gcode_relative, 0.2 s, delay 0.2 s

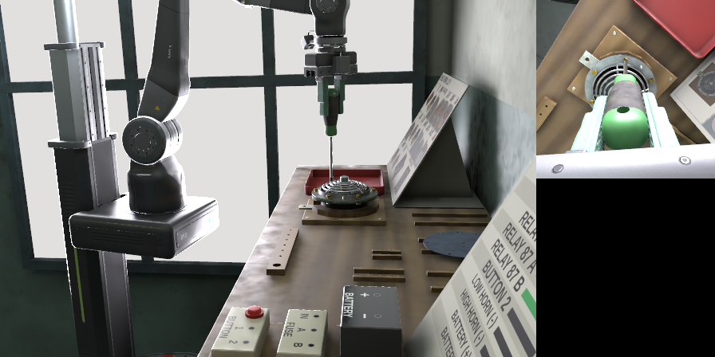R 525 -5 220, 0 -1 -100, 55 84 0, 31. Base. Camera 893 -1253 378, -38 90 -23, 92 38 -4

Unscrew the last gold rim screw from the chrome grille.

G91 G1 X-0.5 Y0.2 Z3.6 A0.2 B-0.3 C-16.4 S21.4
